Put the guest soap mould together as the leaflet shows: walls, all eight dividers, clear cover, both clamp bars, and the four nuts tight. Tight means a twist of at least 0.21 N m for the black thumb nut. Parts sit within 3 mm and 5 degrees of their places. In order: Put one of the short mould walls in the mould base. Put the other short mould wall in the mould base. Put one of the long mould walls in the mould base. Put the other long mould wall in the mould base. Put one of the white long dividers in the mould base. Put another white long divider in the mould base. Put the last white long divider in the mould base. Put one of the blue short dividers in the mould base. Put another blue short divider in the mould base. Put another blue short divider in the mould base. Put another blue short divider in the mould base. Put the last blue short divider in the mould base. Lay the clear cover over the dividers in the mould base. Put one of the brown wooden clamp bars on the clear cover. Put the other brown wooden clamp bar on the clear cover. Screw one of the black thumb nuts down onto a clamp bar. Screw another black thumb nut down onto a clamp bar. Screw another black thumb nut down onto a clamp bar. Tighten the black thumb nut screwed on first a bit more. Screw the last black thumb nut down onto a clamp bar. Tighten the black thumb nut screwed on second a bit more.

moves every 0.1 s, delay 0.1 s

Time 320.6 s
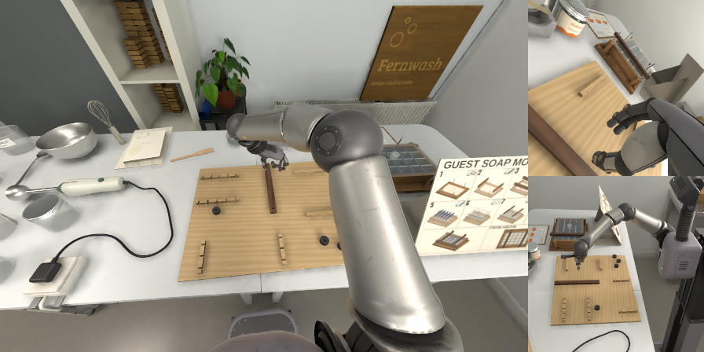C548 R507610356500600500600500509034t513516605i520562606m505563605r492534555e528538299 E494549

R497537498e492517507
R499532499
R499520499
R500509499
R500502499
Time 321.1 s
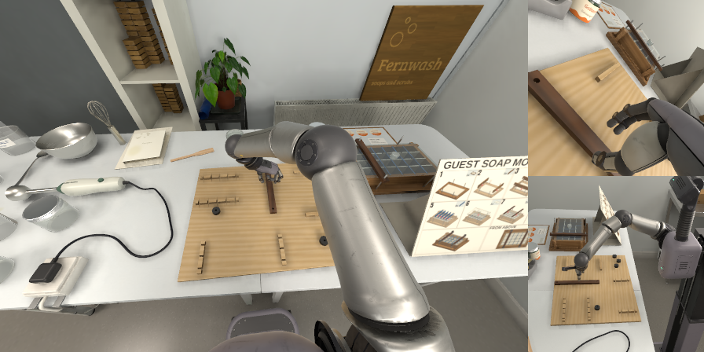C548 R505625355500600499600500509034t513516605i520562606m505563605r492534555e524546302 E494549

hold
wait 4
R500499500
hold
hold
R500499499
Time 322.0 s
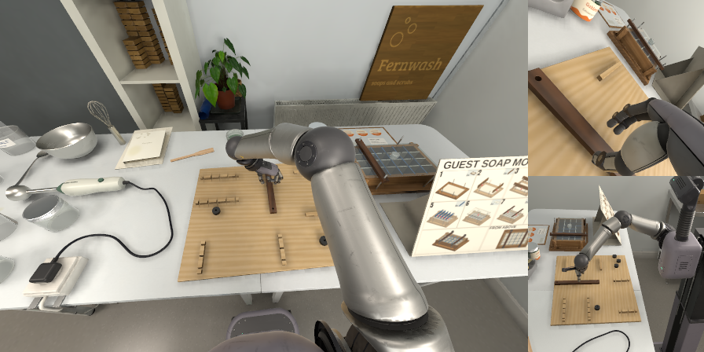C548 R505626355500600499600500509034t513516605i520562606m505563605r492534555e524546302 E494549

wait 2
R501508502
R503517505
R503524505
R502522503
R500515500
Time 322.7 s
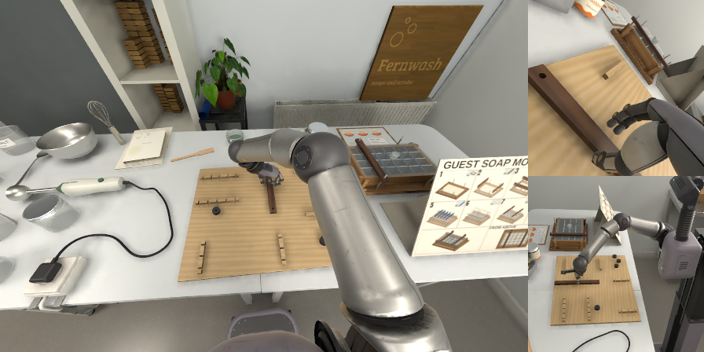C548 R506632357500600499600500509034t513516605i520562606m505563605r492534555e524549303 E494549

hold
hold
hold
Rt500505500i500494500m500496500
Rt500506500i500493500m500495500
Ri500493500m500495500
